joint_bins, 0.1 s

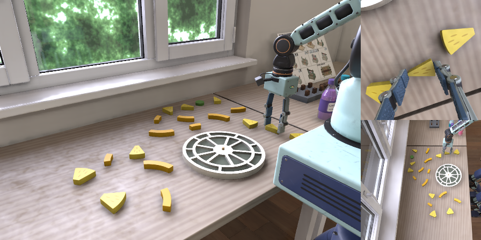R joints -101 -67 -122 106 -73 54 -67, 412 -283 32, 0 0 -100, 99 -14 0, 55. Torso joints 352. Base. Camera -126 521 466, 74 -53 -42, -58 -81 0

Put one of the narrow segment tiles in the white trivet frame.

128 128 128 128 128 128 128 82 128 128 128 128
